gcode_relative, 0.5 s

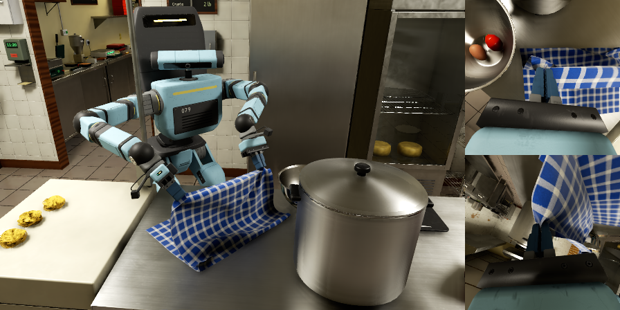R 816 -528 216, 66 33 -67, -74 42 -52, 2. L 806 -169 204, 63 -9 -77, -14 -99 0, 3. Camera 1634 -985 757, -71 58 -40, 64 77 0

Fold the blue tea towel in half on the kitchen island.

T1 G91 G1 X-38.0 Y-1.3 Z-34.4 A-16.3 B4.1 C19.4 S0.0
T2 G91 G1 X-35.5 Y-2.0 Z-32.8 A0.7 B6.0 C2.4 S4.1
